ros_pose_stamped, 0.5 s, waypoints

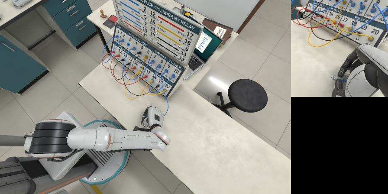R 497 -253 17, -20 40 -89, 93 38 -4, 0, tips 25 52 154, 26 80 156, 9 64 89, -15 61 79, -31 59 72. Base. Camera 385 -414 892, 24 26 -93, 65 -76 -5
pose: {position: {x: 0.4971, y: -0.2526, z: 0.0170}, orientation: {x: -0.547, y: -0.805, z: -0.113, w: 0.199}}
gripper: {position: 0.0000}
thumb: {thumb_x: 0.0250, thumb_y: 0.0519, thumb_z: 0.1542}
index: {index_x: 0.0261, index_y: 0.0797, index_z: 0.1560}
middle: {middle_x: 0.0093, middle_y: 0.0639, middle_z: 0.0889}
ring: {ring_x: -0.0147, ring_y: 0.0608, ring_z: 0.0790}
little: {little_x: -0.0314, little_y: 0.0592, little_z: 0.0719}
base: {forward: 0.0000, left: 0.0000, turn_left: 0.000}

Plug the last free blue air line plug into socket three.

pose: {position: {x: 0.4938, y: -0.2405, z: 0.0752}, orientation: {x: -0.590, y: -0.782, z: -0.094, w: 0.178}}
thumb: {thumb_x: 0.0260, thumb_y: 0.0609, thumb_z: 0.1506}
index: {index_x: 0.0276, index_y: 0.0717, index_z: 0.1524}
middle: {middle_x: 0.0093, middle_y: 0.0639, middle_z: 0.0888}
ring: {ring_x: -0.0150, ring_y: 0.0613, ring_z: 0.0785}
little: {little_x: -0.0308, little_y: 0.0591, little_z: 0.0719}
base: {forward: 0.0001, left: 0.0001, turn_left: 0.000}
